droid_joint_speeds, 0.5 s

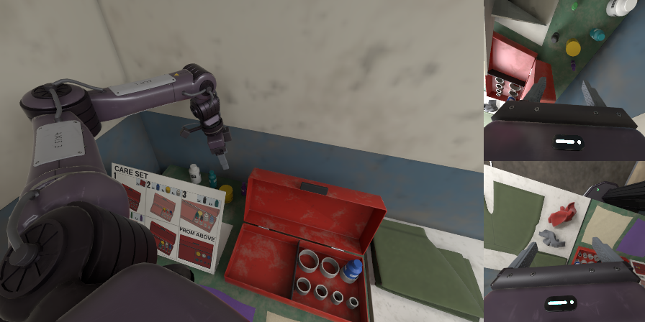R joints 15 130 -2 134 -70 38 89, 319 -351 412, 0 0 -100, -71 71 0, 110. L joints 111 80 -115 88 -75 10 59, 474 476 271, 16 -14 -98, 65 76 -1, 72. Torso joints 852. Base. Head 43 43. Camera 115 58 769, 53 50 -68, 68 -73 0

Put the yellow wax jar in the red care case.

[0.00, 0.00, 0.00, 0.00, 0.00, 0.00, 0.00, 0.00, -0.42, -0.15, -0.25, -0.35, 0.63, 0.14, -0.13, 0.35, 0.001, 0.000, 0.000, 0.000, 0.00, 0.00]
